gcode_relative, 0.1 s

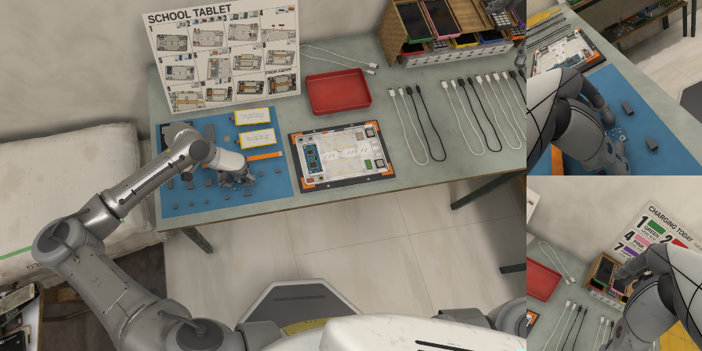R 592 -324 466, 0 0 -100, 100 0 0, 104, tips 9 -10 133, 25 112 135, 7 113 135, -11 113 131. L 497 201 3, -24 -4 -97, 0 100 -4, 14, tips 16 -30 122, 17 -73 124, 7 -47 80, -11 -43 72. Base. Camera 159 132 956, 36 -1 -93, -6 -100 -1

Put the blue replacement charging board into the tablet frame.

T2 G91 G1 X0.0 Y0.0 Z0.0 A0.0 B0.0 C0.0 S14.1
T2 M100 (thumb) 0.0 -1.9 0.1
T2 M100 (index) 0.1 2.0 -0.1
